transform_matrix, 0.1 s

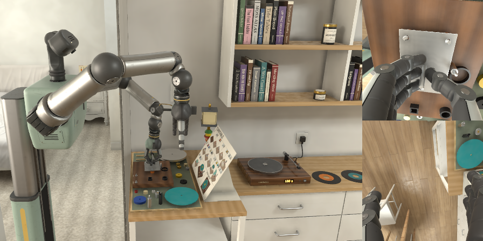R 571 -198 453, 0 0 -100, 0 100 0, 126, tips 0 -75 145, 23 74 147, 0 74 147, -23 74 147. L 431 368 88, -8 -1 -100, 99 8 -8, 3, tips 0 12 145, 23 -4 145, 0 -8 147, -23 -5 145. Base. Camera 519 -1475 954, 4 95 -32, 100 -3 2
right matrix: -1.000 0.000 -0.002 0.571 0.000 1.000 -0.002 -0.198 0.002 -0.002 -1.000 0.453; gripper: 0.126; thumb: 0.000 -0.075 0.145; index: 0.023 0.074 0.147; middle: 0.000 0.074 0.147; ring: -0.023 0.074 0.147
left matrix: -0.079 0.993 -0.083 0.431 0.997 0.079 -0.010 0.368 -0.003 -0.083 -0.997 0.088; gripper: 0.003; thumb: 0.000 0.012 0.145; index: 0.023 -0.004 0.145; middle: 0.000 -0.008 0.147; ring: -0.023 -0.005 0.145
base: 0.000 0.000 0.000

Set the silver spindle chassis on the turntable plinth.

right matrix: -1.000 0.001 -0.002 0.571 0.001 1.000 -0.001 -0.198 0.002 -0.001 -1.000 0.453
left matrix: -0.079 0.993 -0.082 0.430 0.997 0.078 -0.010 0.368 -0.004 -0.083 -0.997 0.085; gripper: 0.000; thumb: 0.000 0.008 0.143; middle: 0.000 -0.002 0.145
